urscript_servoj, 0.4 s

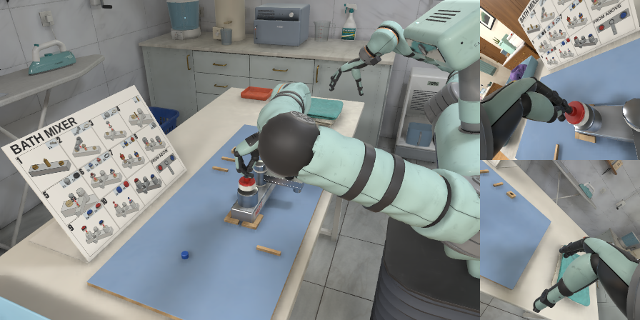R joints 138 132 -97 131 -121 95 -170, 403 -428 189, 0 0 -100, 98 -20 0, 81, tips 13 -10 103, 20 89 104, 6 90 105. L joints 124 49 -89 106 121 -122 163, 544 93 133, 0 0 -100, -77 -64 0, 0, tips 13 -46 100, 20 -38 104, 4 -33 100. Torso joints 132. Base. Camera 264 759 587, 36 -79 -50, -92 -40 -3
servoj([2.4057, 2.3049, -1.6969, 2.2888, -2.1151, 1.6585, -2.9600]) # right
rq_move(0) # right
set_thumb([0.013, -0.010, 0.103]) # right
set_index([0.020, 0.089, 0.104]) # right
set_middle([0.006, 0.090, 0.105]) # right
servoj([2.1664, 0.8629, -1.5494, 1.8571, 2.1190, -2.1353, 2.8380]) # left
rq_move(255) # left
set_thumb([0.013, -0.046, 0.100]) # left
set_index([0.020, -0.038, 0.104]) # left
set_middle([0.004, -0.033, 0.100]) # left
set_torso([0.132])
set_base([0.000, 0.000, 0.0000])

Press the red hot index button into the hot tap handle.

servoj([2.4061, 2.3019, -1.6962, 2.2864, -2.1148, 1.6594, -2.9596]) # right
set_thumb([0.013, -0.010, 0.104]) # right
set_index([0.020, 0.089, 0.105]) # right
set_middle([0.006, 0.090, 0.106]) # right
servoj([2.1571, 0.8576, -1.5517, 1.8540, 2.1105, -2.1300, 2.8359]) # left
rq_move(254) # left
set_thumb([0.016, -0.060, 0.092]) # left
set_index([0.016, -0.029, 0.099]) # left
set_middle([0.004, -0.030, 0.098]) # left
set_base([0.000, 0.000, 0.0001])
